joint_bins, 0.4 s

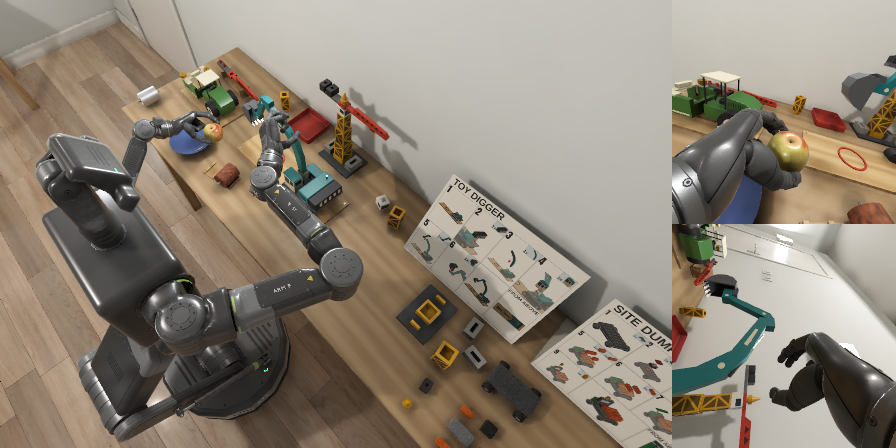R joints 87 23 -88 113 -7 -48 30, 540 99 321, 95 15 -28, -1 90 43, 41, tips 15 19 125, 24 75 126, 7 75 125, -10 40 66, -22 39 60. L joints -5 24 41 102 77 -58 6, 434 458 86, 53 -63 -57, -84 -51 -21, 63, tips 14 -8 125, 24 -86 125, 6 -86 125, -10 -42 57, -22 -41 51. Torso joints 256. Base. Camera 115 -568 1138, 33 37 -87, 75 -67 0

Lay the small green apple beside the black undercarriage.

128 128 128 128 128 128 128 108 128 128 128 128 128 128 128 128 128 128 128 128 128 128 128 142 124 91 151 110 124 150 127 128 127 128 128 128 128 128 128 128 128 127 128 128 127 127 128 128 128 128
